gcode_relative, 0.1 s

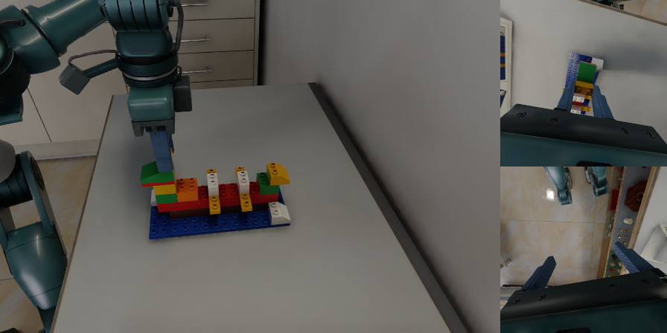R 351 -34 286, 0 0 -100, 0 100 0, 110. L 247 432 140, 0 0 -100, -96 27 0, 30. Base. Camera 652 377 463, -68 32 -66, 41 91 2

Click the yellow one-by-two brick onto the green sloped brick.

T2 G91 G1 X0.0 Y0.0 Z-2.0 A0.0 B0.0 C0.0 S60.4
